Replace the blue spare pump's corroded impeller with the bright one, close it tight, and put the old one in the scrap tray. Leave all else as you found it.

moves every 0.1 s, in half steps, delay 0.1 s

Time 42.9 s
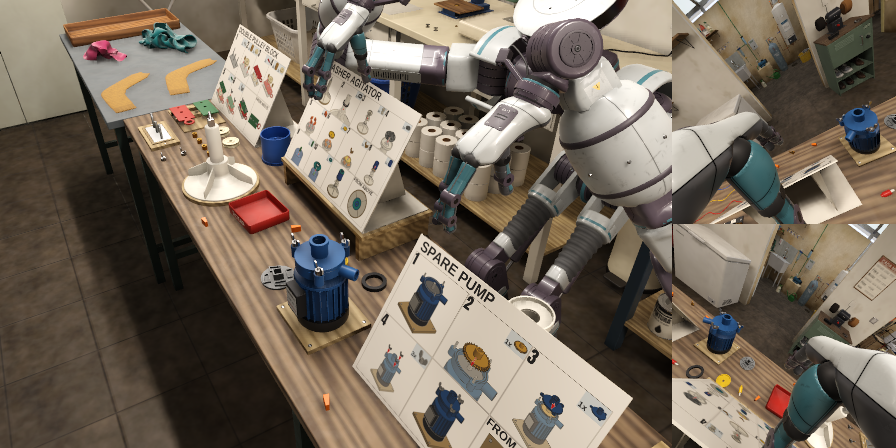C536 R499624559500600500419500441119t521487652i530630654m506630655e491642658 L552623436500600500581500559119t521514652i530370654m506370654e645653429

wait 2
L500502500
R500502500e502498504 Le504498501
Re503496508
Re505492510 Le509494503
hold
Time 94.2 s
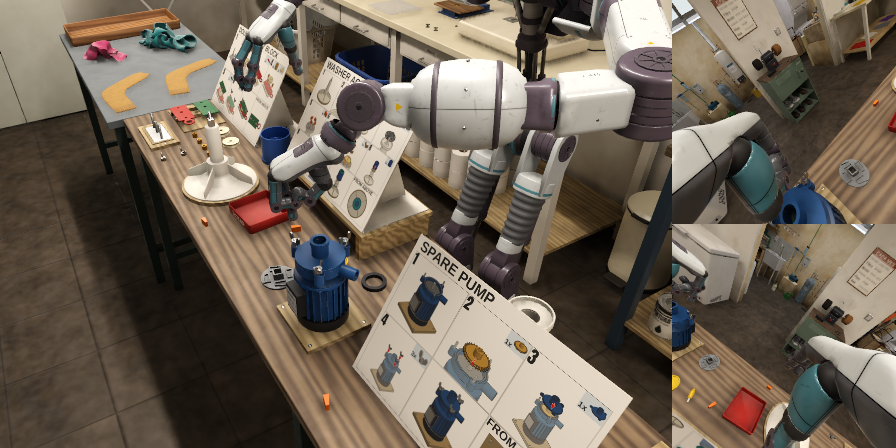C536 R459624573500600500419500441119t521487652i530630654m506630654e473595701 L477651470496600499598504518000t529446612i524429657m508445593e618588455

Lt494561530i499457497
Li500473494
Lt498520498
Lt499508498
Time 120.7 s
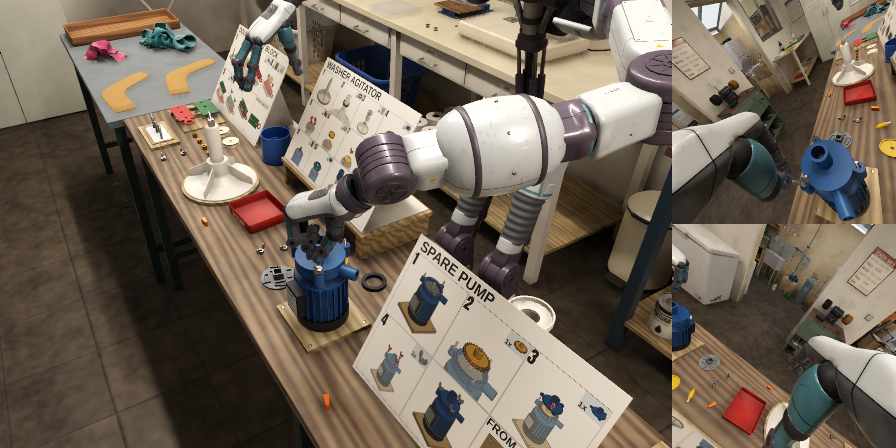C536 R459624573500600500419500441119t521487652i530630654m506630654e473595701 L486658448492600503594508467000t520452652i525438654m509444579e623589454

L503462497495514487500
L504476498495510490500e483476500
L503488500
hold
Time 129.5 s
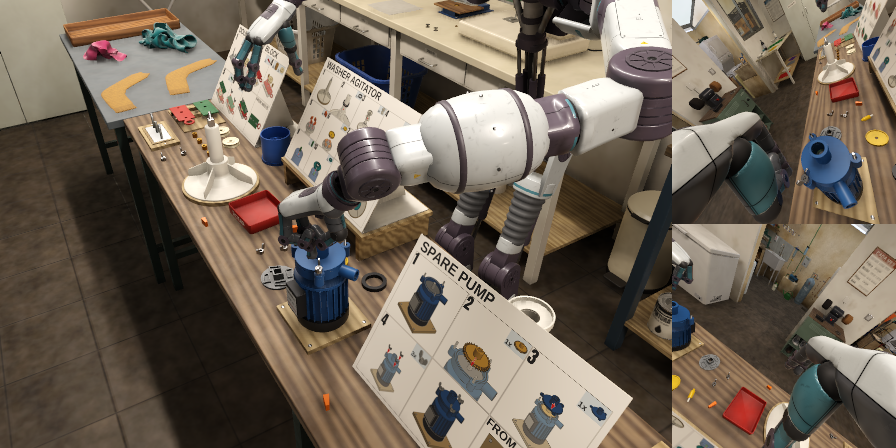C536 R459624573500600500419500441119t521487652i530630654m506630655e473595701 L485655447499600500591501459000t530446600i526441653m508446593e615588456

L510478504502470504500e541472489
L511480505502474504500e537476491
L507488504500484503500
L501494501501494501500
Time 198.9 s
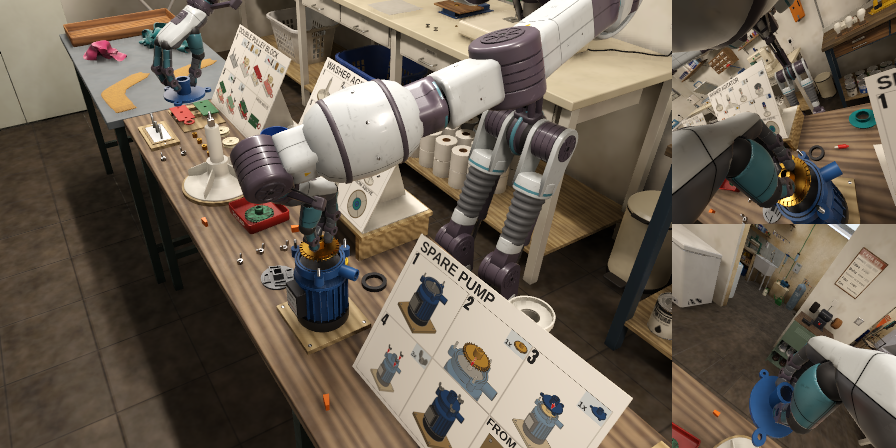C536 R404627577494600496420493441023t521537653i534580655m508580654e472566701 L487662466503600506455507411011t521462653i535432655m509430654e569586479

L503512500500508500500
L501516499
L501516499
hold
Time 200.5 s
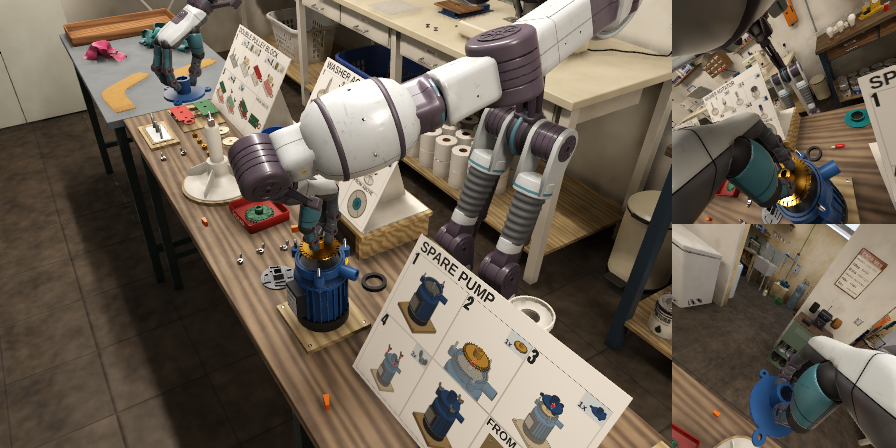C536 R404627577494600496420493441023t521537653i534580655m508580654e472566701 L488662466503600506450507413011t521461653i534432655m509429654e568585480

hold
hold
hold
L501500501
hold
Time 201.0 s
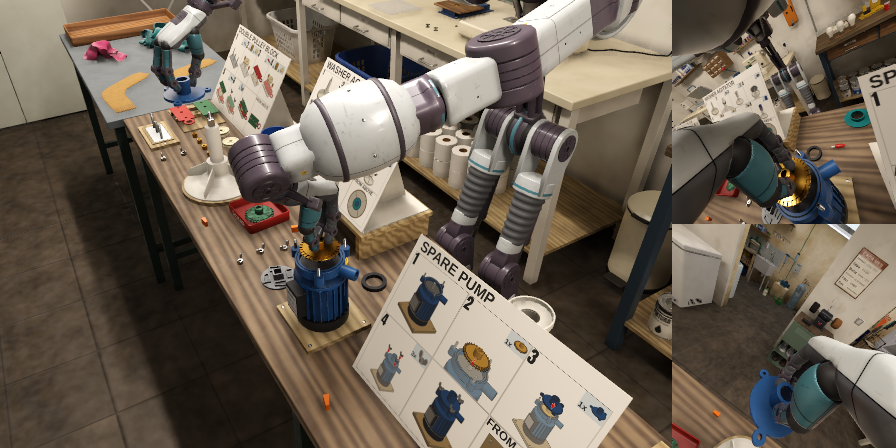C536 R404627577494600496420493441023t521537653i534580655m508580654e472566701 L488662466503600506450507413011t521461653i534432655m509429654e568585480

L501504499
L500508497
L501512499
Rt503527491 L500516500
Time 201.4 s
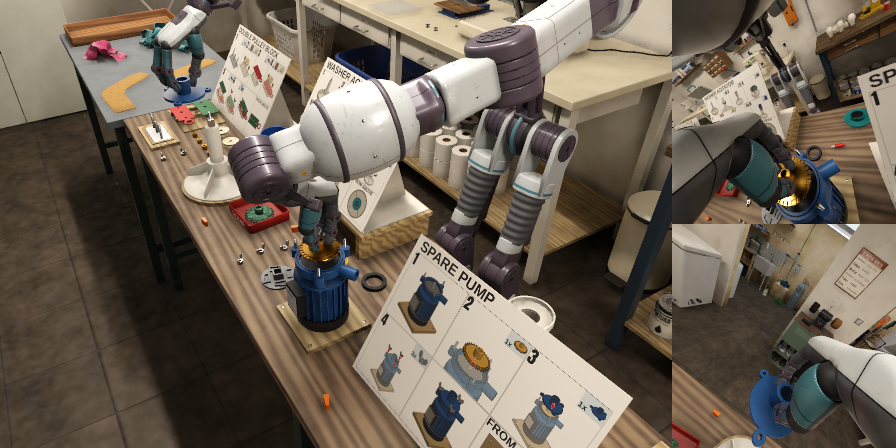C536 R404627577494600496420493441023t521537653i534580655m508580654e472566701 L488663466503600506451507413010t521461653i534432655m509429654e567586481

L500518500
hold
hold
hold
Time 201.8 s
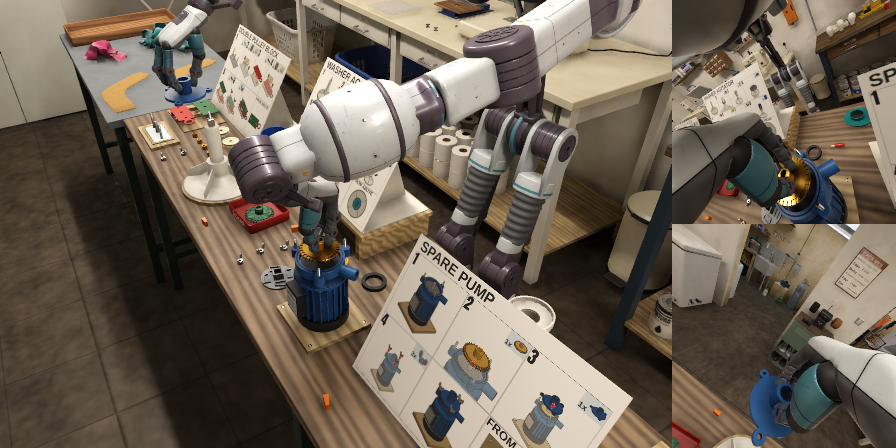C536 R404627577494600496420493441023t521537653i534580655m508580654e472566701 L488663466503600506451506413010t521461653i534432655m509430654e567586481

hold
L501510499501502499500
L500506497501506499500
L500506497501508499500
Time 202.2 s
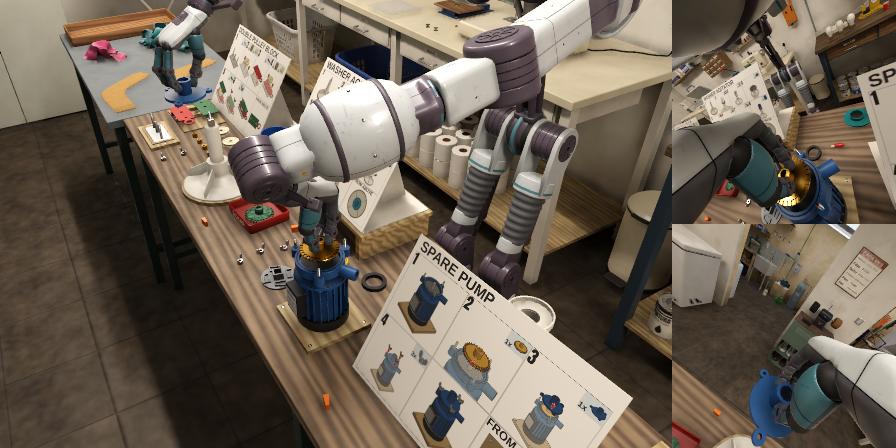C536 R404628577495600496420493441023t521537653i534580655m508580654e472567701 L488663466503600506449507414010t521461653i534432655m509429654e566586482

L501506496500508500500
L501508496
L501510496
L501510496500494500500
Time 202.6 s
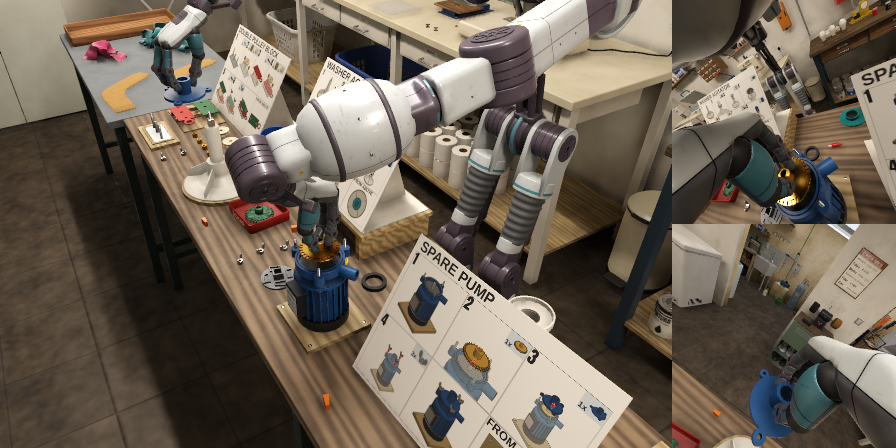C536 R404627577494600496420493441023t521537653i534580655m508580654e472566701 L488663465503600506446507416010t522461653i534431655m509429654e565587483

L503510497500488500500
hold
L503510500
L500504503500506500500
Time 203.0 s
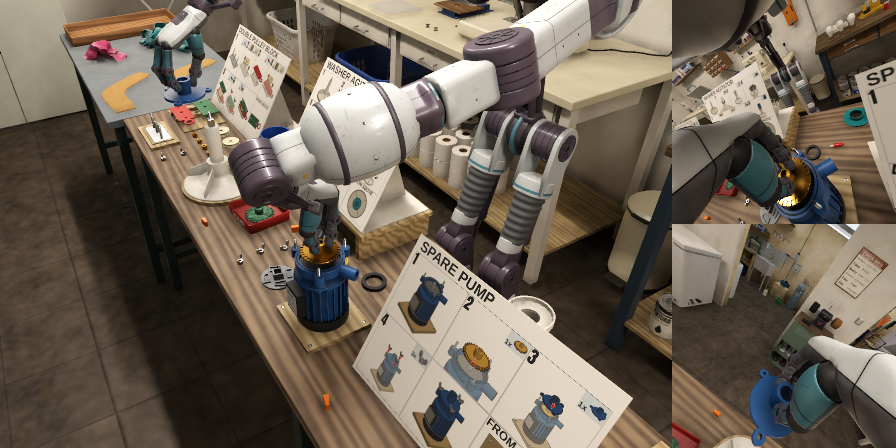C536 R404627577494600496420493441023t521537653i534580655m508580654e472566701 L488664465503600506451507413011t521461653i534432655m509429654e567587481

L499492504500512500500
L499494504500516500500
L500498503500516500500
L500500500e485496510
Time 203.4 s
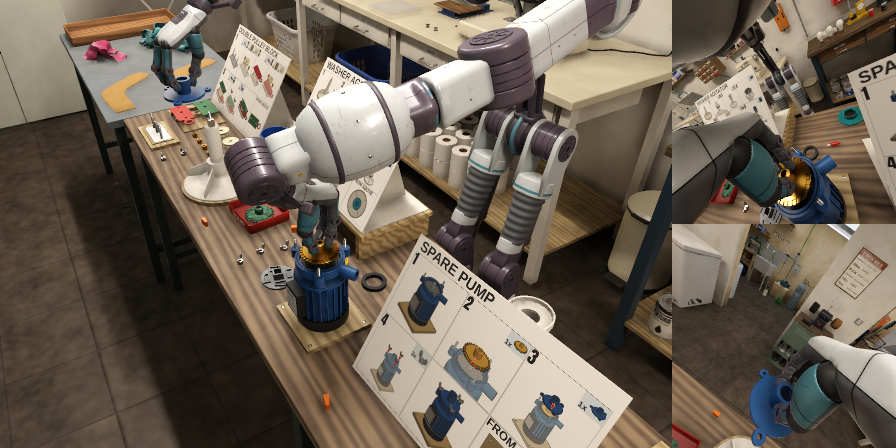C536 R404627577494600496420493441023t521537653i534580655m508580654e472566701 L488664465504600506442507419011t521461653i534432655m509429655e564587483

L499502499e490496507
L500504500500494500500
L503506503500488500500
hold
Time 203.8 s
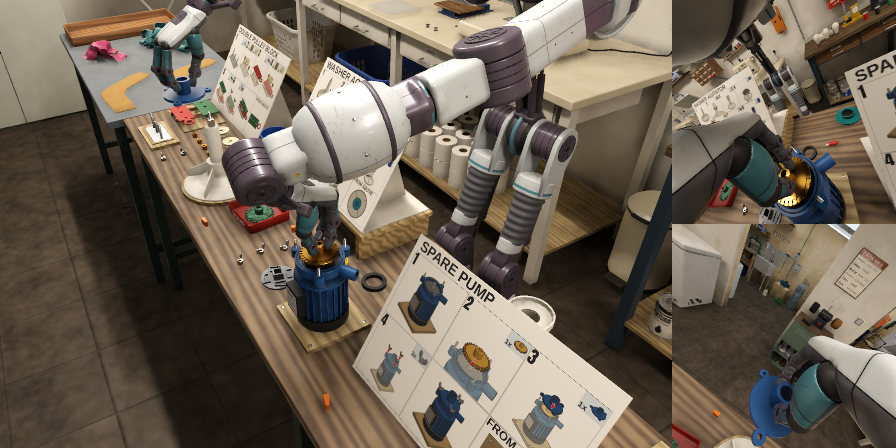C536 R404627577494600496420493441023t521537653i534580655m508580654e472566701 L487664465504600506444507418011t521461653i534432655m509429655e564587484

L503500500
hold
hold
L501512501
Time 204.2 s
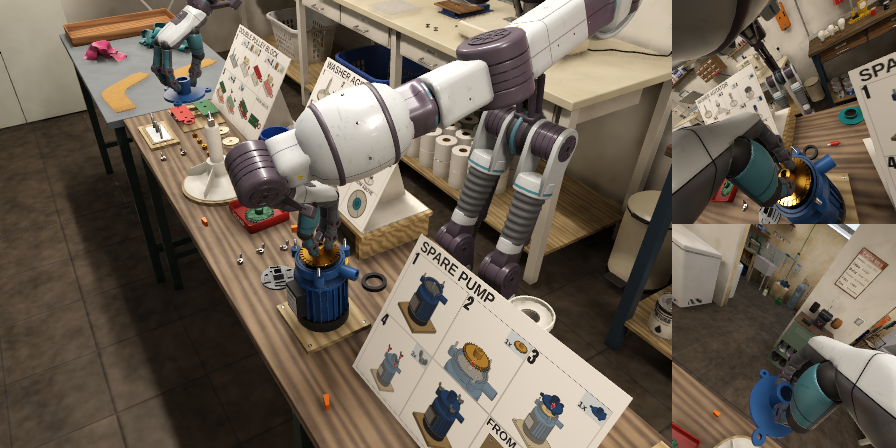C536 R404627577494600496420493441023t521537653i534580655m508580654e472566701 L488665465504600506446507416011t521461653i534432655m509429655e565587483

L503524500
L503526500
L500516500
L501506501
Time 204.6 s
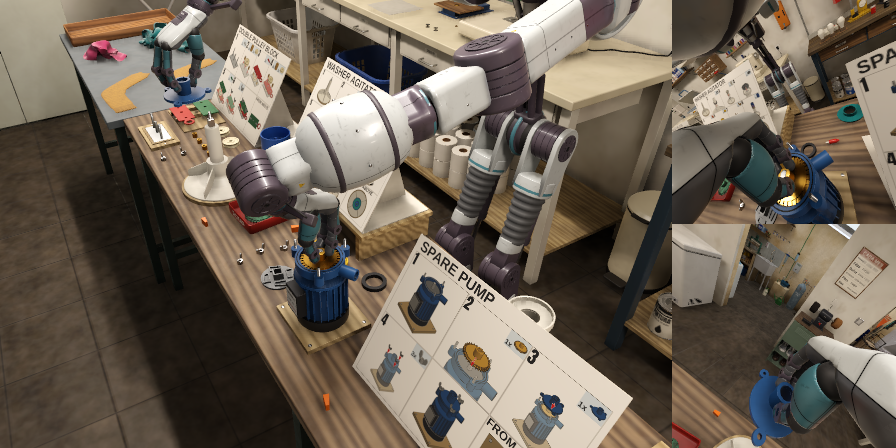C536 R404627577494600496420493441023t521537653i534580655m508580654e472566701 L488669465504600506446507416010t521461653i534432655m509429655e564590484

hold
hold
L500504500
hold
hold
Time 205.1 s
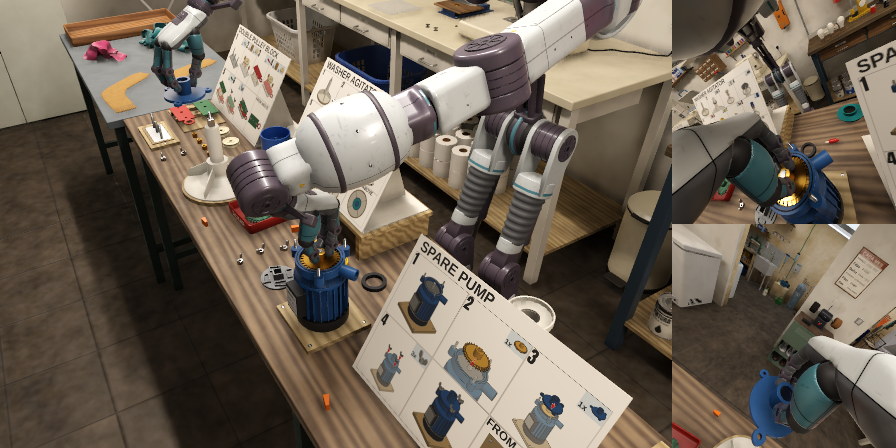C536 R404627577494600496420493441023t521537653i534580655m508580654e472566701 L488669465504600506446507416010t521461653i534432655m509429654e564590484

R522502471 L500506500t501486496i498507497m500507497
R544508442 Lt500495499i499502499m500502499
R560514419 Lt500501500i500499500m500499500
R564516412 L501506499
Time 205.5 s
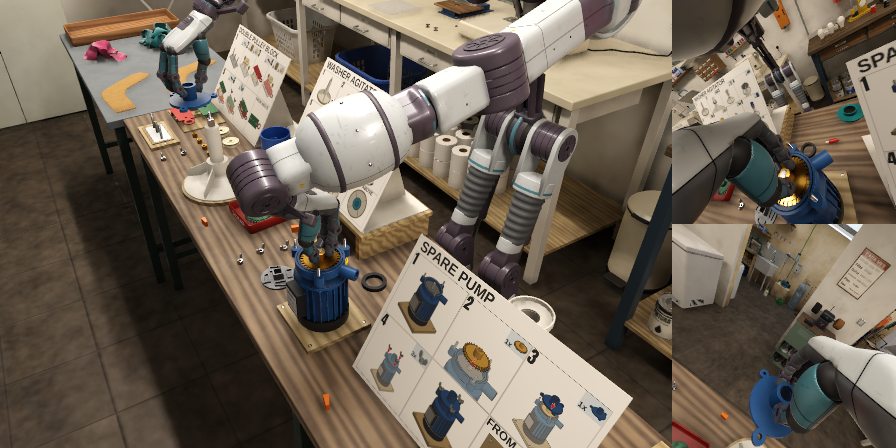C536 R410629570495600496420493441023t521537653i534580655m508580654e471567698 L488669465504600506446507416012t521462653i534431655m509429654e564590485

R568518410e480496434 Lt500501500i500499500m500499500
R567520412e481496430 L501502501t500501500m500499500
R567516412e482498428 L501486501t500504500i500497500m500497500
R567516412e484502424 L501468499500498500500t500507500i500492499m500492499
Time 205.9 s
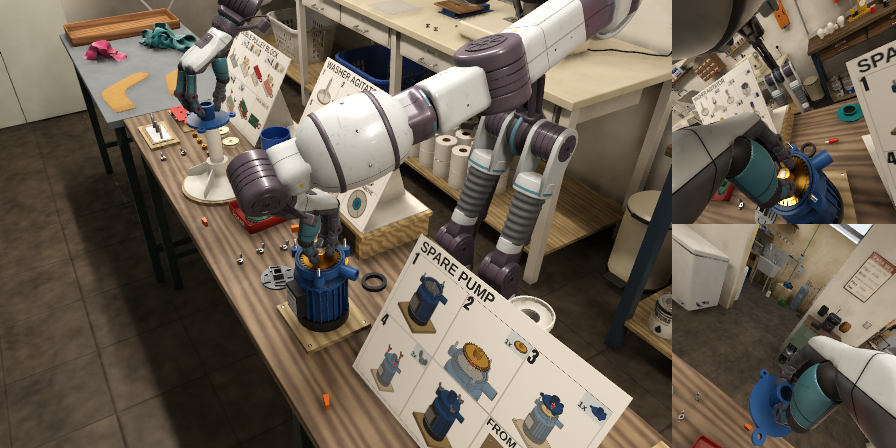C536 R423634551495600496420493441023t521537653i534580655m508580654e467567685 L488669465504600506446507416015t521463653i535429655m509427655e564590484

R564514412e488502420 L508450488500490500500t500509500i499487499m500491500
R567514412e489502415 L516442477501480501500t500504500i499490499
R570516412e492504413 L522450468503470500500t500499500i499495500e543470463
R570522412500498500500e493508411 L527468465501464499500e548480460
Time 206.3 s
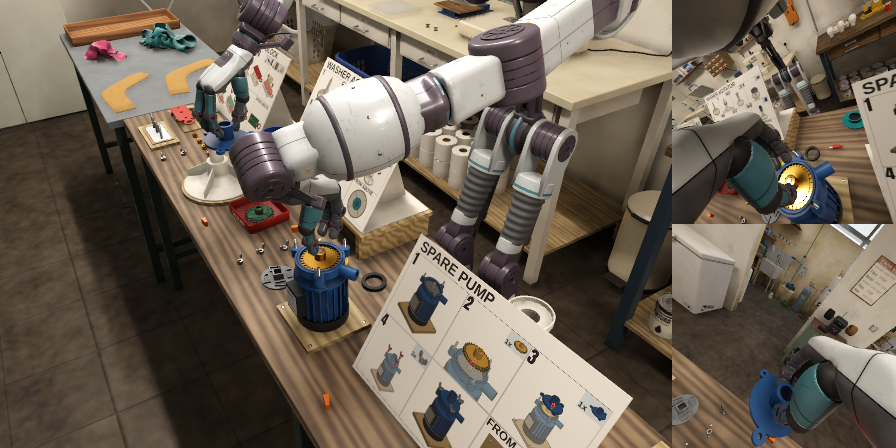C536 R437637533494600496420493441023t521537653i534580655m508580654e464567668 L489658462503600506454506411033t521471653i534417654m509418655e569584479

R567518412e499508411 L524472463501462499500t500496500i500501500e557482457
R566514413e503506409 L523474464501460501500e561484459
R568522413e506512404 L525484468501460501500
R567518412e510512402 L523478470501460501500
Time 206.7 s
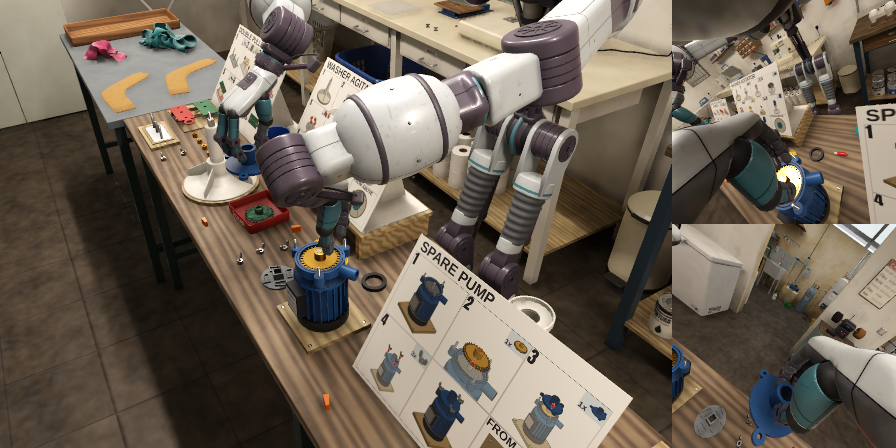C536 R451643514495600496420493440023t521537653i534580655m508580654e463569649 L494654455502600507480507402029t521467653i534418654m509418655e580581471

R567516412e514512403 L522478471501460501500
R568516413e520514403 L522482471501460501500
R568516413e524512405 L520482473501462501500
R568520413 L520484473501462501500
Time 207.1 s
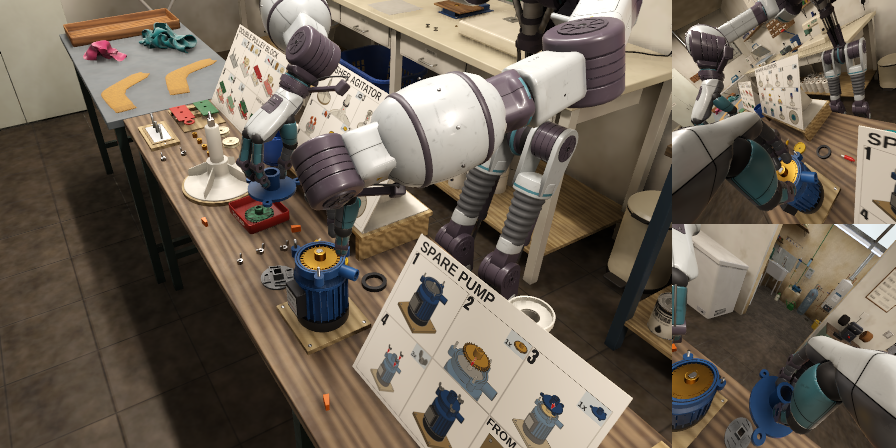C536 R465646496495600496420493440023t521537653i534580655m508580654e466572629 L498649449500600507509507401028t521466653i534418654m509418655e593578463

R568520413 L520484473501460501500
R566518413 L520482473501460501500
R563516419 L520480473500462503500
R557518428 L522482474500462503500e569484480
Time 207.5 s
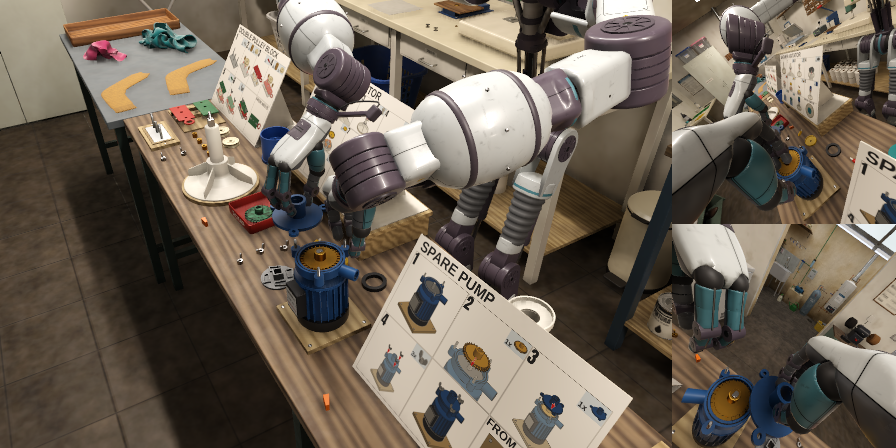C536 R479651477495600496420494440023t521537653i534580655m508580654e473575608 L502646443498600507537508407028t521466653i534418654m509418655e606576458

R545520444 L522480474501460501500e567480481
R534522458 L520480473501460501500
R519526480 L522482471501460501500
R507518493 L520480470500462503500
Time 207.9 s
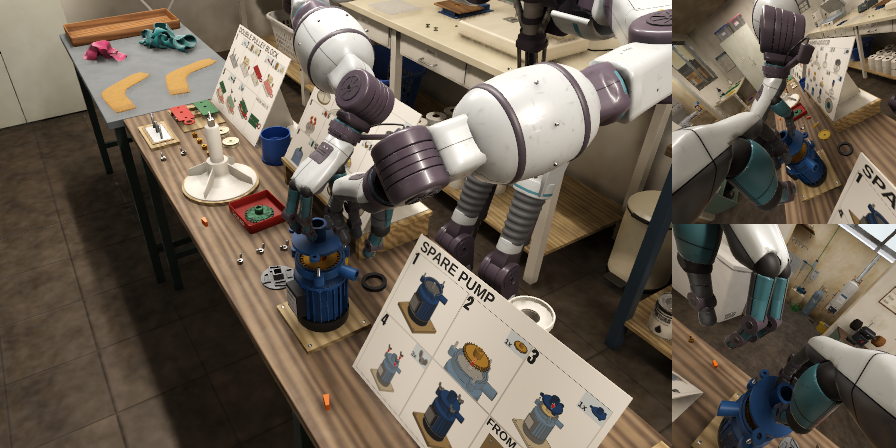C536 R488657466495600496420494440023t521537653i534580655m508580654e480579595 L507642437496600507561508421028t521466653i534418654m509418655e620572454

R500508500 L522476468499462501500
L522478468499462501500e558478494
L525476465500462503500e559476496
L526476464500462503500
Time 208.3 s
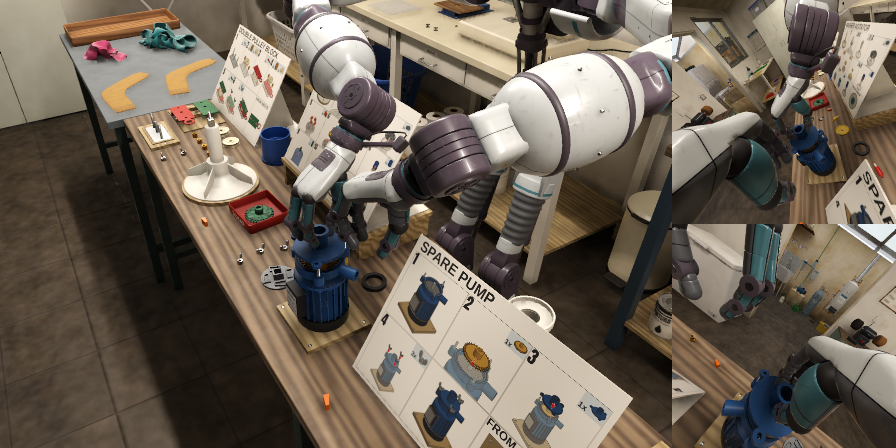C536 R488659466495600496420493440023t521537653i534580655m508580654e481581593 L511638430493600505581508442028t521466653i534418654m509418655e633569452

L525480468500470500500
L518484475500478500500
L510490487
R499496501
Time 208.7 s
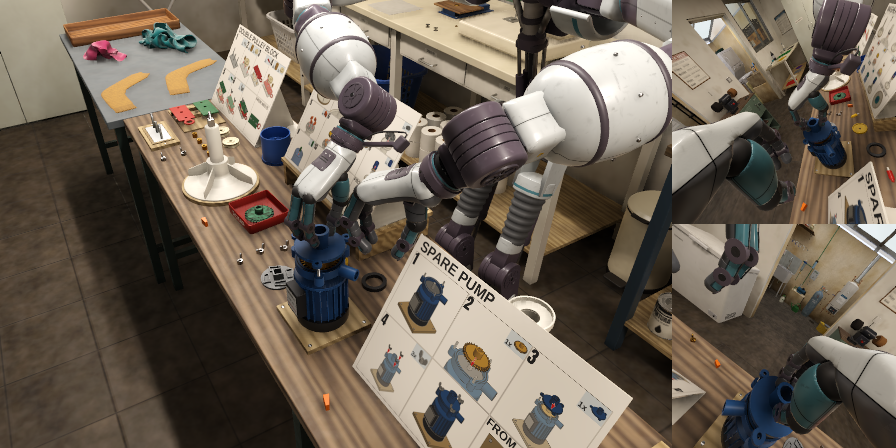C536 R488659465494600496420493440023t521537653i534580655m508580654e481581593 L515634424492600504591509459028t521466653i534418654m509418655e642566452

hold
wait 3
L500498500
R501496501
L500498500
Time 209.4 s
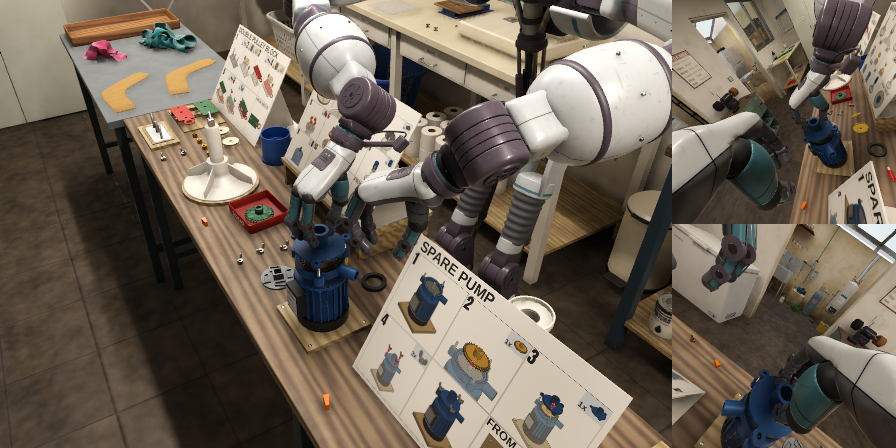C536 R488659466494600496420493440023t521537653i534580655m508580654e481581593 L515634423492600504591509459028t521466653i534418654m509418655e643566452

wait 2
Lt500502500i500498501m500501499
Lt500511502i498486503m499510493
Lt500528503i495472503m498526471
Lt500539500i491462499m499526453
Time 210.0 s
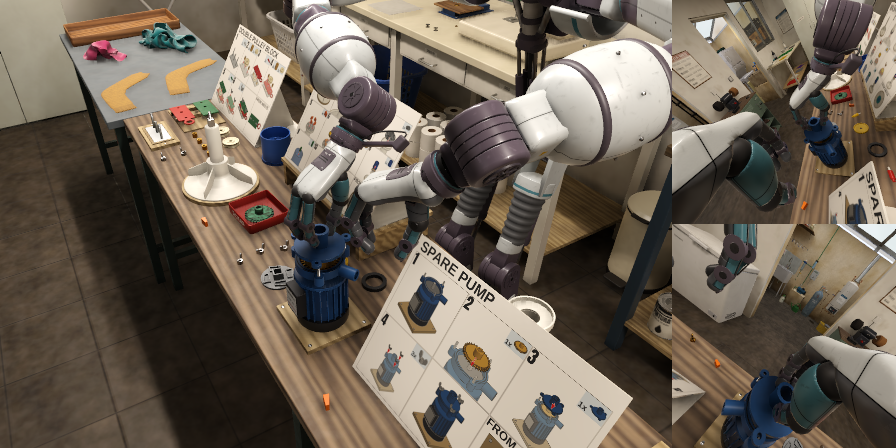C536 R488659466494600496420493440023t521537653i534580655m508580654e481581593 L515633423492600504591509459036t521473655i533409657m508425649e643565452

Lt501535496i493469496m500515452
Li493482495m501503470
Lm501500487
Lt500503499m501499495
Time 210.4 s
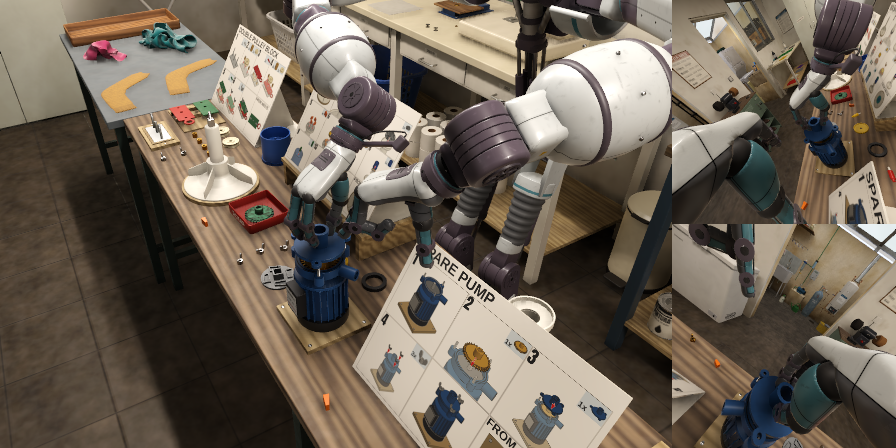C536 R488659466495600496420493440023t521537653i534580655m508580654e481581593 L515633423492600504591509459082t522512652i523373654m508446596e643565452

hold
Lm500500499
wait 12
R500500500500494500500 Lt500493501i500502500
R500506500500488500500 Lt500490501i500505500
R500510500500490500500 Lt499488501i499507500
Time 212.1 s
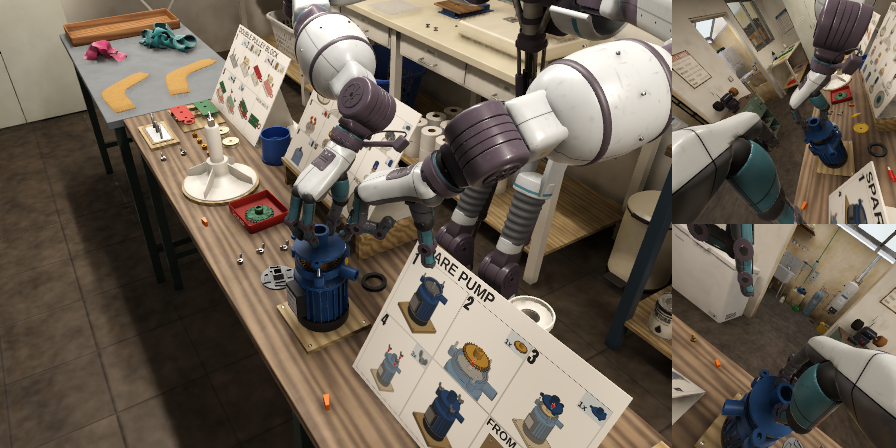C536 R488659466495600496421493439023t522537653i534580655m508580654e481581594 L515633423492600504591509459080t522512652i522377655m508446593e643565452

R500508500 Lt499489501i499506499
R501508501i497482494 Lt500489500i500505498
Lt500489500i500506499
Lt500489500i500507500
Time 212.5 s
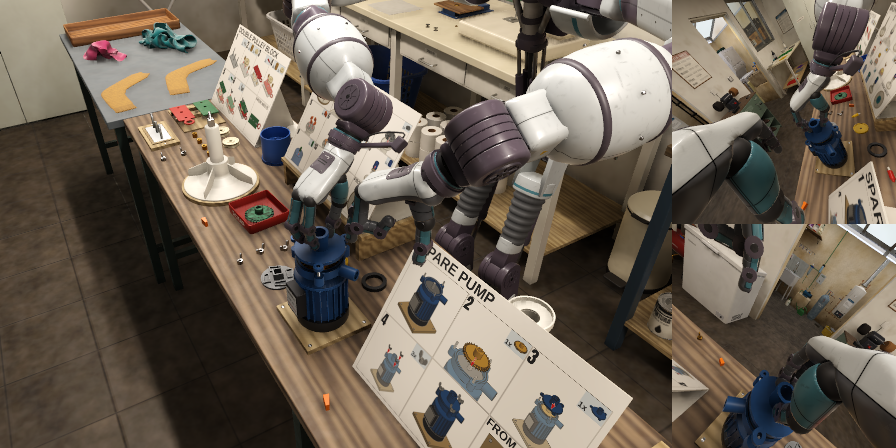C536 R488660465495600496424493436023t522537653i534581655m508580654e480582594 L515633423492600504591509459058t521495653i521388655m508446593e643566452

Lt500489500i500509500
Lt500490500i500511500
Lt500490500i500511500
R501494501 L503498503t500491500i500511500
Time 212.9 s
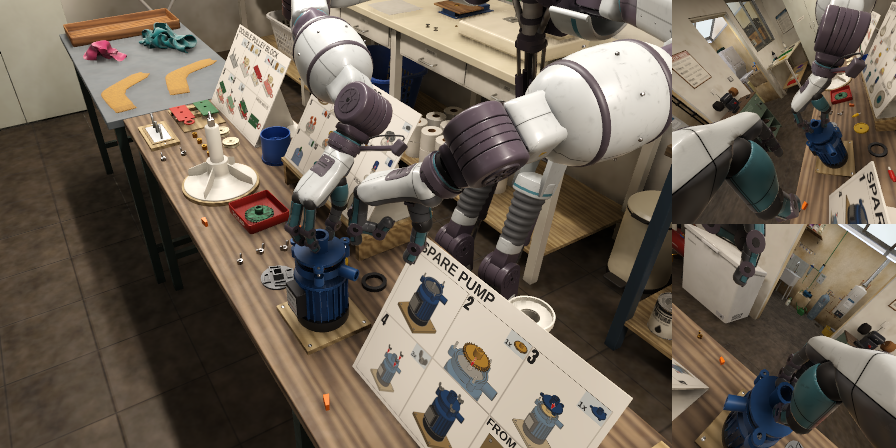C536 R488661465495600496424493435023t521537653i534580655m508580654e480582594 L515633423492600503591509459041t521483653i521398655m508446593e643565452

R500494500 Lt500491500i501511500
Lt500491500i501511500
R500494500 Lt500491500i501511500
Lt500490500i501506500
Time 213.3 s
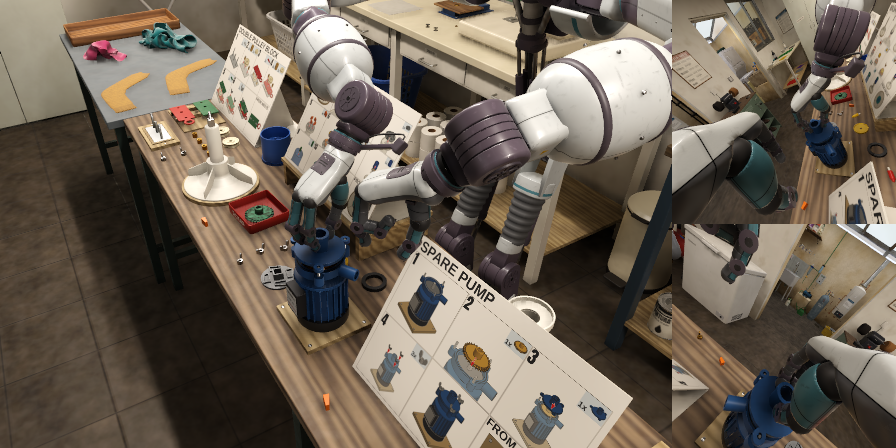C536 R488661465495600496424493436023t521537653i534580655m508580654e480582594 L515633423492600503591509459023t521472653i522412655m508446593e643565452

Lt500497500i501506500
L501498501t500496500
Lt500499499
Lt501492498i501508498m500500498
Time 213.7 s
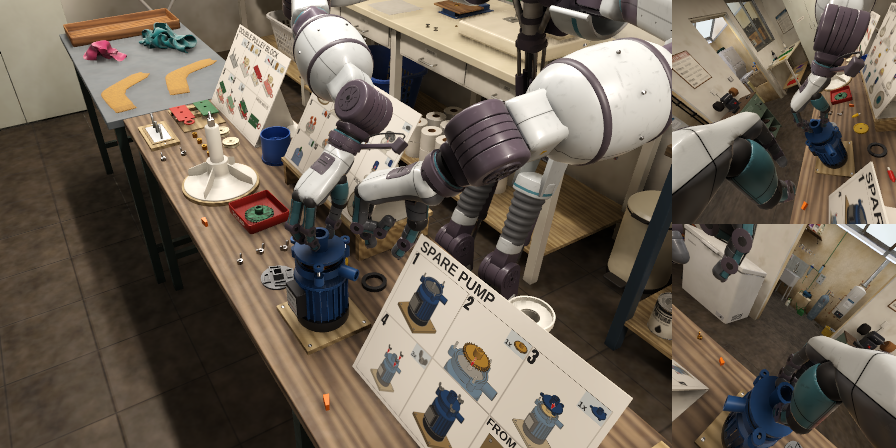C536 R488661466495600496424493436023t521537653i534580655m508580654e480582594 L515633424492600503591509459011t521464653i523420655m508446593e643565452

R500502500 Lt500500499i500501500m500500501
R501510501 Lt500495499i500505499m500500499
R501516501 Lt499503501i499497501m500500501
R501512501 Lt500500501i500502499
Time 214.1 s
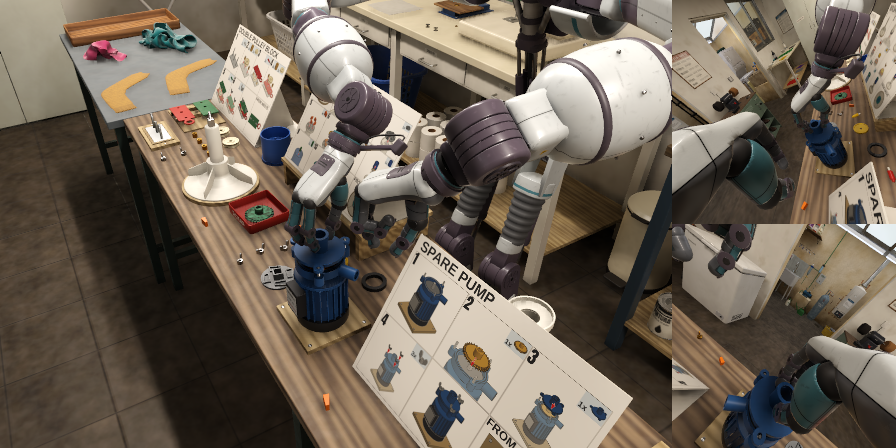C536 R488662466495600496424493436023t521537653i534580655m508580654e480583594 L515633423492600503591509459006t522461652i524424654m508446592e643565452

R500506500 Lt500502501i500497501
hold
hold
hold
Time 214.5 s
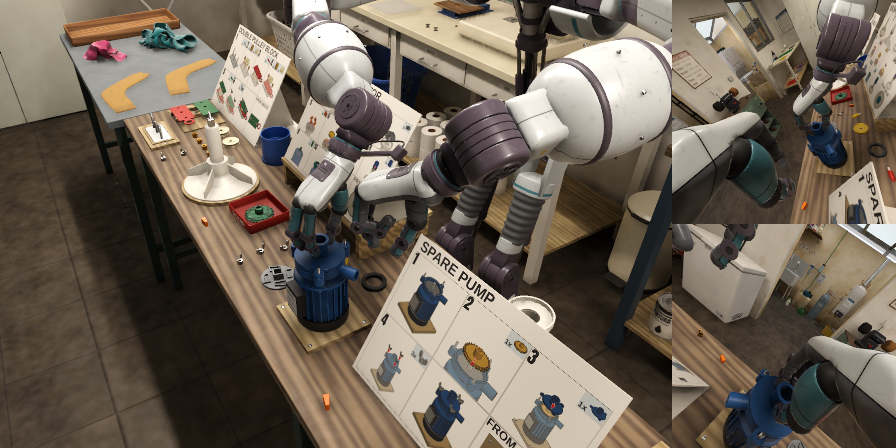C536 R488665466495600496424493436023t521537653i534580655m508580654e481584594 L515633423492600503591509459007t522462653i524423655m508446593e643565452

hold
hold
R500498500
R499500501
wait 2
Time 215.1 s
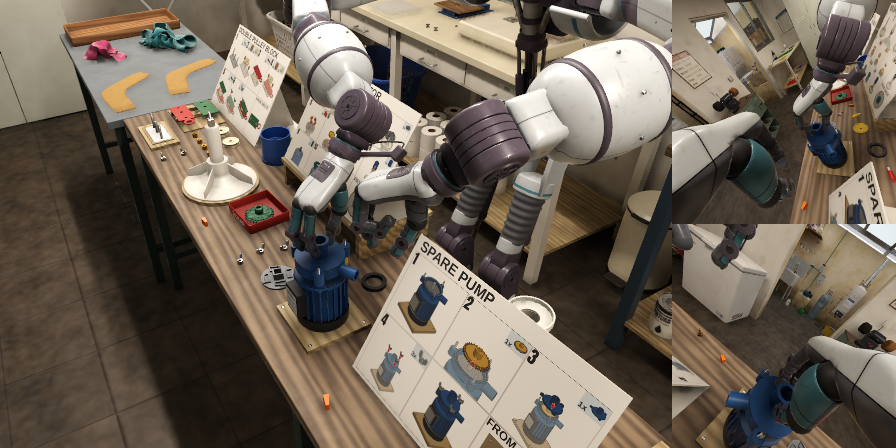C536 R488665466495600496424493436023t521537653i534580655m508580654e481584594 L515633423492600504591509459008t522462653i524422655m508446593e643565452

hold
R500500500t501514496i498491497m500494497
Rt500501500i500499500m500499500
Rt500498500i500502500m500501500
Rt500498500i500502500m500502500
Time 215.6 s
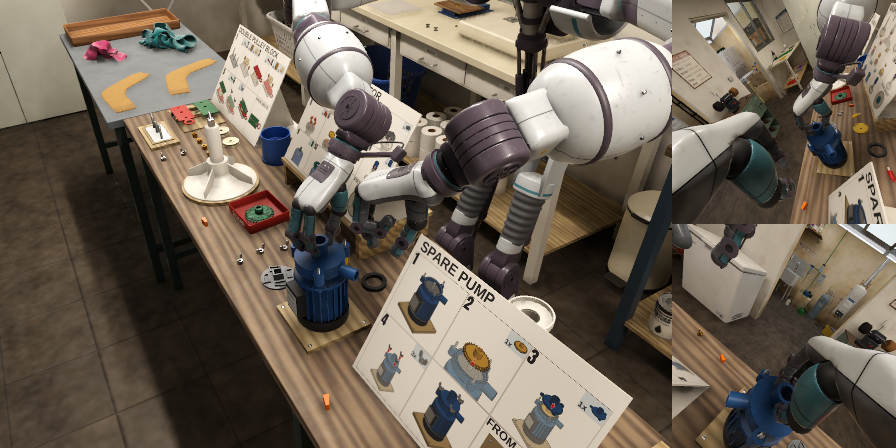C536 R488665466495600496424493436022t521537653i534580655m509580654e481584594 L515633424492600503591509459008t522462653i524422655m508446593e643565452

Rt500499500i500501500
Rt500499500i500501500m500501500
Rt501495500i500505500m500505500
Rt501491500i499509500m500509500
Rt500489500i499510499m500511500
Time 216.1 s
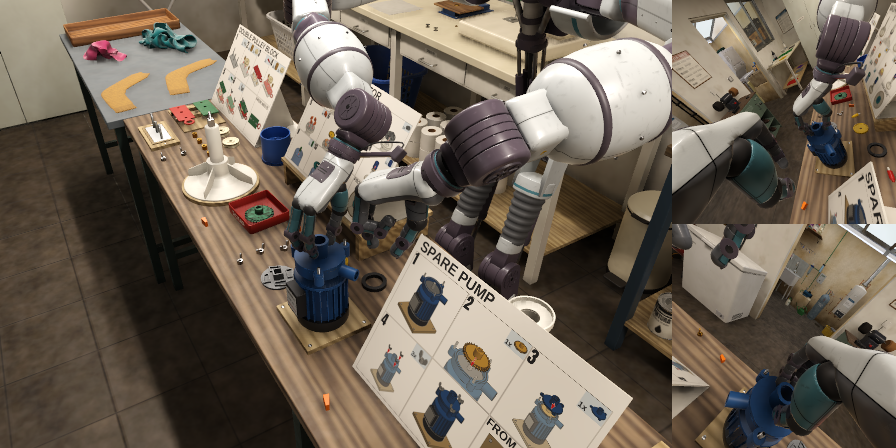C536 R488665466495600496424493436033t521532653i534585655m508585654e481584594 L515633424492600504591509459008t522462653i524422655m508446593e643565452

Rt500493500i499506500m500506500
Rt500497500i500502500
hold
Ri500499500
hold
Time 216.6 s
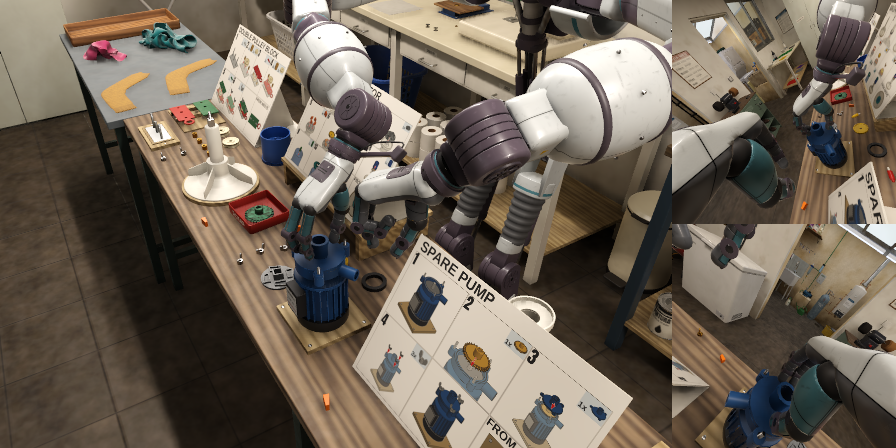C536 R488665466495600496424493436049t521523653i534592655m509593654e481584594 L515633424492600503591509459008t522462653i524422655m508446593e643565452

R500498500
hold
R500488500 L491506516
R500474500 L476516543e496498502
R497454509 L461528570e487496502
R491442527500498500500 L454532583e479496502
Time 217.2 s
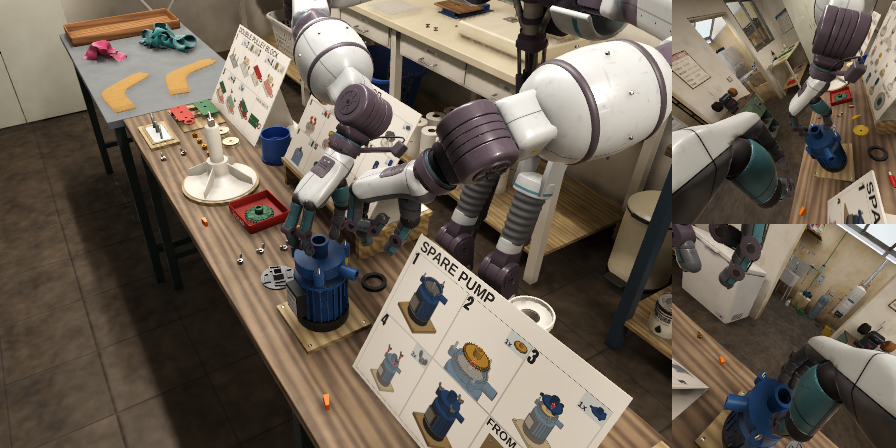C536 R488661466495600496424493436049t521523653i534592655m509593654e480583594 L512636429492600504591509459008t522462653i524422655m508446593e642565452

R480438550 L452536592e473498502
R472442573501496499500 L452538592e470498502
R467448587503494497500 L450538593e462498502
R463452594503494497500 L449538592e458498504
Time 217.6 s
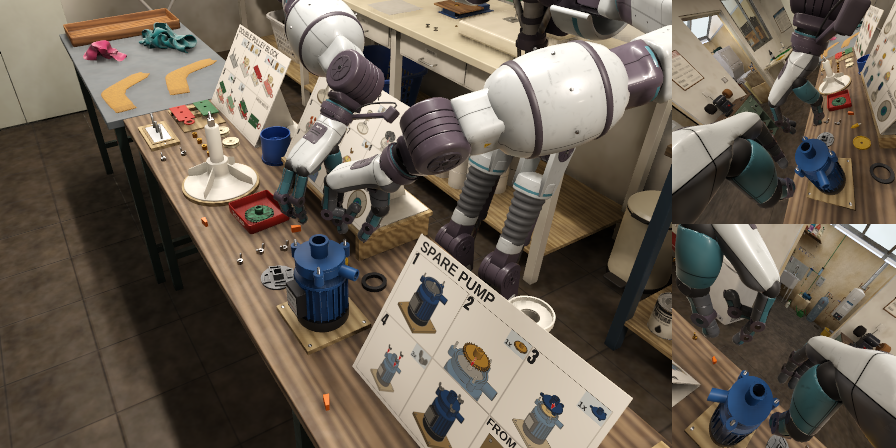C536 R484649477495600496425493434049t521523653i534592655m509593654e475575604 L502643448493600503591508459008t522462653i524422655m508446593e636565452

R464452596503492497500 L449534592e453496506
R466454597503492497500 L452538592e448494508
R467456599503492497500 L452538592e444494510
R467454596503492497500 L450536590e438492513
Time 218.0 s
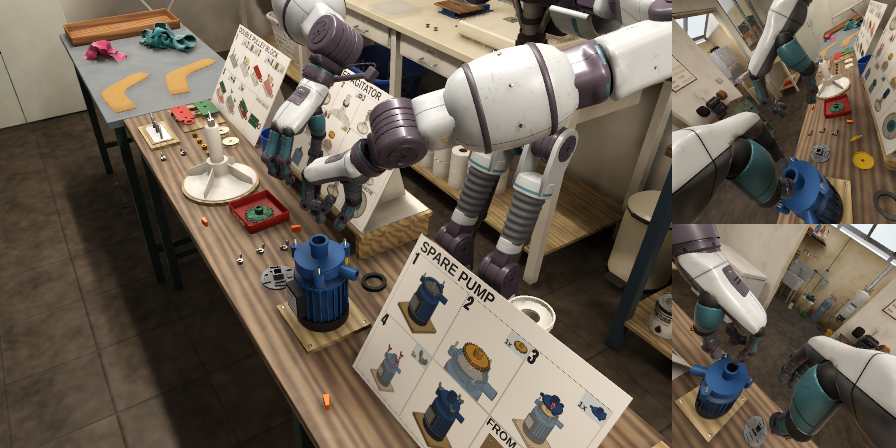C536 R477639497496600496429494430049t521523653i534592655m509593654e467569626 L492651467493600503591508459008t522462653i524422655m508446593e626564453

R466458597503492497500 L451538589e435494516
R466454597503492497500 L451540586e431492520
R466452597503492497500 L450536588e426488523
R467454596503492497500 L450540590e420488529
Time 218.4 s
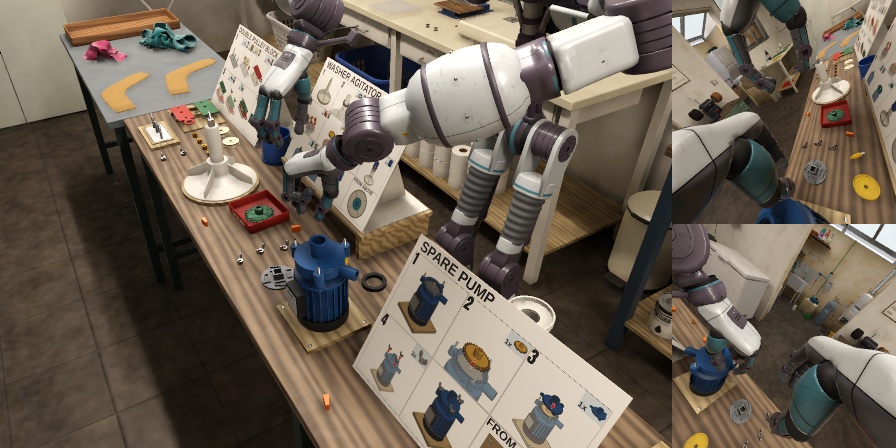C536 R469628520497600497434496425049t521523653i533592655m509593654e464562654 L480660488492600504591508459008t522462653i524422655m508446593e608561458

R466456597503492497500 L450538590e416486533
R463450594503492497500 L447532588e415480541
R464454596503492497500 L451540589
R466454594503492497500 L453544588
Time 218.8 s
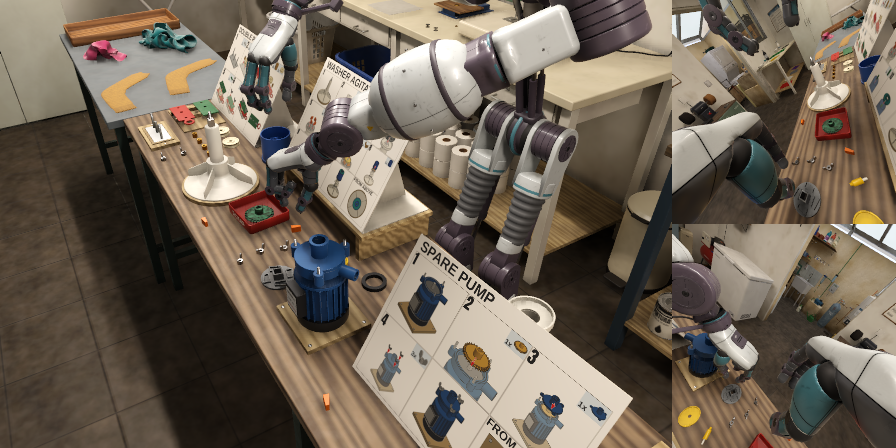C536 R463620537498600498438497422049t521523653i533592655m509593654e465560671 L471668504493600504591508459008t522462653i524422655m508446593e595559464

R467454593503494497500 L457552578
R469456591504494498500e525492590 L465570566e426526543
R473460581e525492579 L474586547e450560527
R476468566501496499500e523498563 L487596526e476588508
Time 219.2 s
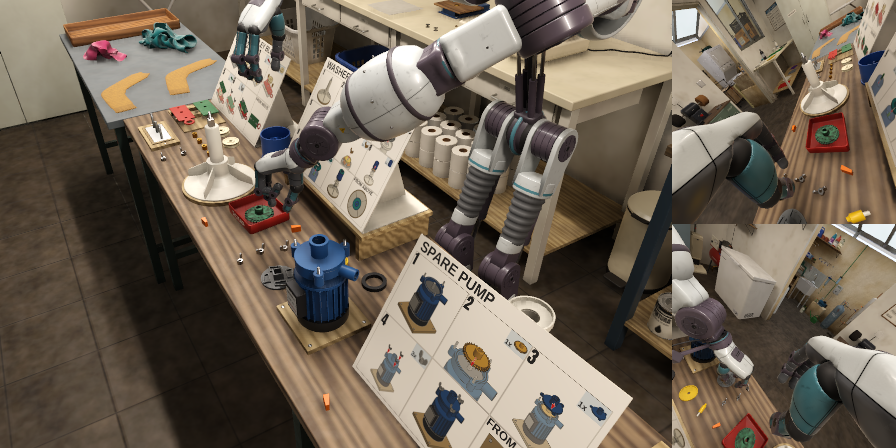C536 R456611557499600499441499419049t521523653i533592655m509593654e470559692 L462680520493600504591508459008t522462653i524422655m508446593e577561474

R483474547 L493588507e498600496
R488482533501498499500 L500578497e514600491
R492488520 L500558494e517580494
L500542497e514558497
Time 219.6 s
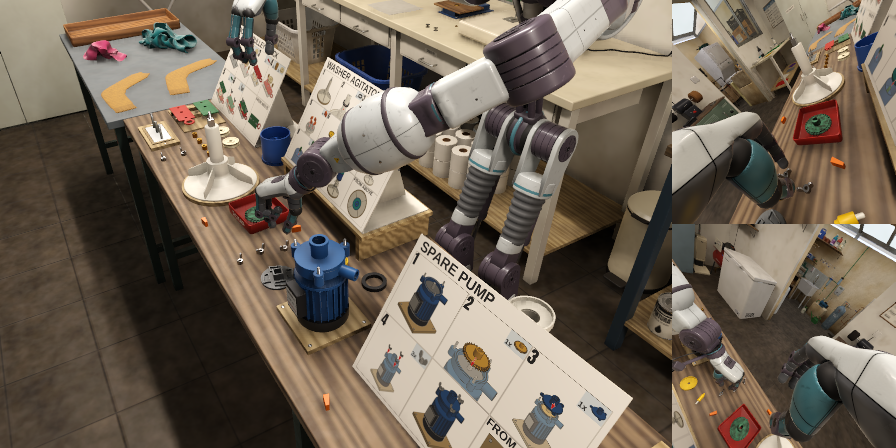C536 R453605566500600499443499418049t521523653i533592655m509593654e474558704 L461698522493600504591508459008t522462653i524422655m508446593e576584474

R500502503 L500528503e507536498
L499512499e503514500
Le501500499
hold
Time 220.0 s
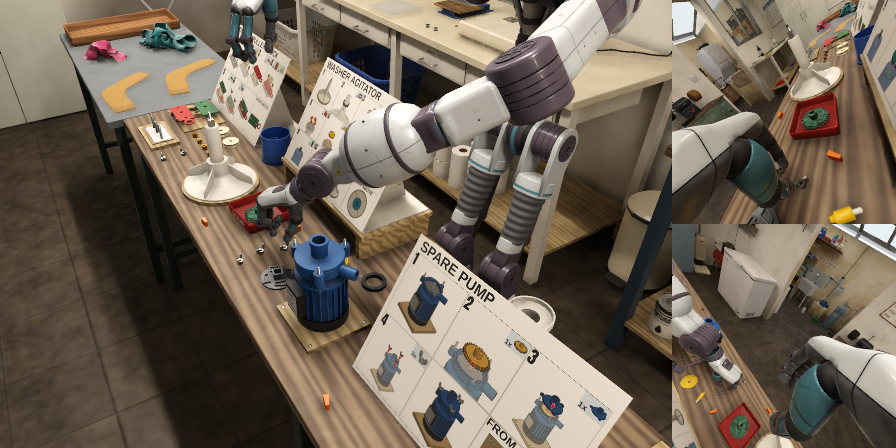C536 R453605567500600500443500418049t521523653i533592655m509593654e474558704 L460702522492600503591509459008t522462653i524422655m508446593e577589474

hold
hold
hold
L497502497
